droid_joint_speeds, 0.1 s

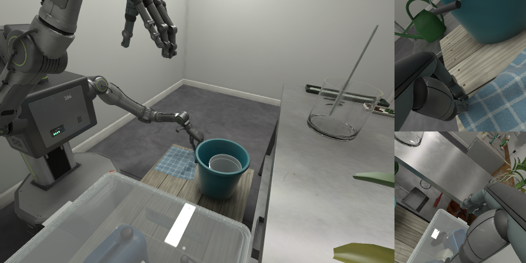R joints 127 19 27 15 -115 15, 703 -93 843, 0 0 -100, 100 0 0, 114, tips 18 -13 147, 25 124 148, 5 125 149, -15 125 145, -33 123 122. L joints 15 42 97 37 -70 10, 650 502 64, 5 0 -100, -100 -1 -5, 0, tips 16 -46 149, 22 -61 150, 3 -57 150, -15 -58 144, -33 -60 130. Torso joints 309. Camera 1016 -545 950, -28 79 -55, 92 38 8

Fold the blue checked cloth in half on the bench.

[0.01, 0.00, -0.01, 0.00, 0.01, 0.00, 0.00, 0.000, 0.000, 0.000, 0.000, 0.000, 0.000, 0.000, 0.000, 0.000, 0.000, 0.000, 0.000, 0.000, 0.000, 0.000, -0.63, 0.29, 0.68, -0.20, 0.72, 0.51, 1.00, 0.000, 0.000, 0.000, 0.000, 0.000, 0.000, 0.000, 0.000, 0.000, 0.000, 0.000, 0.000, 0.000, 0.000, 0.000, 0.000]
